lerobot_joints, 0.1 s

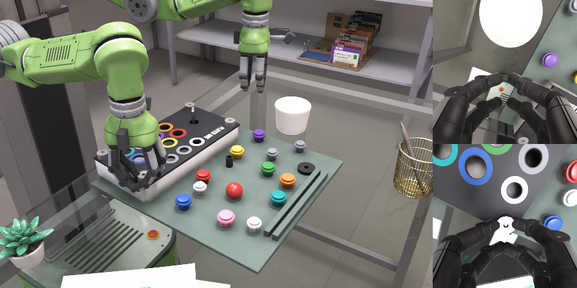R joints -4 -35 87 53 49 -133 29, 443 -168 67, 0 0 -100, 91 41 0, 11, tips 18 -12 146, 18 15 146, -18 2 144, -18 -6 146. L joints 4 -25 85 52 121 146 -132, 469 226 111, 0 0 -100, 35 -94 0, 5, tips 19 11 147, 18 -11 147, -18 -11 147, -18 11 146. Torso joints 652. Base. Camera 912 -600 551, -47 69 -55, 84 55 -2
{"right_j1.pos": -4.4, "right_j2.pos": -34.7, "right_j3.pos": 87.0, "right_j4.pos": 52.7, "right_j5.pos": 49.1, "right_j6.pos": -132.9, "right_j7.pos": 29.2, "right_grip.pos": 9, "right_thumb_x.pos": 17.9, "right_thumb_y.pos": -12.3, "right_thumb_z.pos": 145.8, "right_index_x.pos": 18.4, "right_index_y.pos": 15.2, "right_index_z.pos": 146.4, "right_middle_x.pos": -18.4, "right_middle_y.pos": 2.1, "right_middle_z.pos": 143.6, "right_ring_x.pos": -18.4, "right_ring_y.pos": -6.2, "right_ring_z.pos": 146.3, "left_j1.pos": 4.1, "left_j2.pos": -25.1, "left_j3.pos": 84.8, "left_j4.pos": 52.2, "left_j5.pos": 121.3, "left_j6.pos": 146.1, "left_j7.pos": -132.4, "left_grip.pos": 4, "left_thumb_x.pos": 18.9, "left_thumb_y.pos": 10.6, "left_thumb_z.pos": 146.8, "left_index_x.pos": 18.4, "left_index_y.pos": -10.6, "left_index_z.pos": 146.6, "left_middle_x.pos": -18.4, "left_middle_y.pos": -11.0, "left_middle_z.pos": 146.5, "left_ring_x.pos": -18.4, "left_ring_y.pos": 10.9, "left_ring_z.pos": 146.2, "t1.pos": 651.8, "forward.pos": 0.0, "left.pos": 0.0, "turn_left.pos": 0.0}

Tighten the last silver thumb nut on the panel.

{"right_j1.pos": -4.1, "right_j2.pos": -36.6, "right_j3.pos": 87.3, "right_j4.pos": 54.6, "right_j5.pos": 49.5, "right_j6.pos": -133.4, "right_j7.pos": 51.7, "right_grip.pos": 0, "right_thumb_x.pos": 18.4, "right_thumb_y.pos": 0.2, "right_thumb_z.pos": 140.5, "right_index_x.pos": 18.4, "right_index_y.pos": -5.4, "right_index_z.pos": 138.0, "right_middle_x.pos": -18.4, "right_middle_y.pos": -11.9, "right_middle_z.pos": 136.4, "right_ring_x.pos": -18.4, "right_ring_y.pos": 11.8, "right_ring_z.pos": 136.5, "left_j1.pos": 4.1, "left_j2.pos": -25.2, "left_j3.pos": 85.4, "left_j4.pos": 51.9, "left_j5.pos": 121.0, "left_j6.pos": 146.6, "left_j7.pos": -132.7, "left_grip.pos": 4, "left_thumb_x.pos": 18.8, "left_thumb_y.pos": 10.6, "left_thumb_z.pos": 146.9, "left_index_x.pos": 18.4, "left_index_y.pos": -10.6, "left_index_z.pos": 146.5, "left_middle_x.pos": -18.4, "left_middle_y.pos": -11.1, "left_middle_z.pos": 146.5, "left_ring_x.pos": -18.4, "left_ring_y.pos": 10.5, "left_ring_z.pos": 146.8, "t1.pos": 649.3, "forward.pos": 0.1, "left.pos": -0.1, "turn_left.pos": 0.0}
